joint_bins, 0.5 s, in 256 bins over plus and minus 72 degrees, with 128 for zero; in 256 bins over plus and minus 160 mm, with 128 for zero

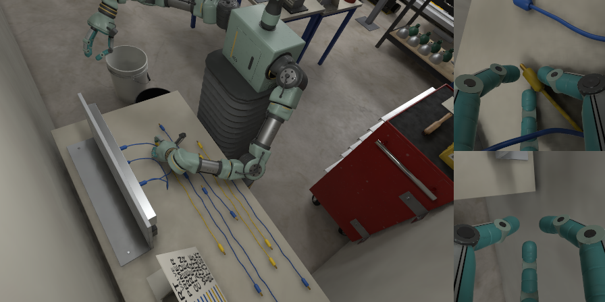R joints 79 53 -57 102 102 -94 104, 613 -273 292, 58 26 -77, 74 -56 37, 26, tips 0 -21 147, 18 11 147, -18 11 146. L joints 39 27 -41 86 112 -86 25, 509 42 20, -1 -78 -63, -86 33 -39, 24, tips 0 19 146, 18 -10 147, -18 -11 147. Torso joints 361. Base. Camera 794 625 1018, -45 -35 -83, -80 56 20

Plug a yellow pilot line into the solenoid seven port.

128 128 128 128 128 128 128 48 128 128 128 128 128 128 128 128 128 128 128 128 127 128 128 127 9 128 122 126 121 131 125 135 131 125 128 128 128 128
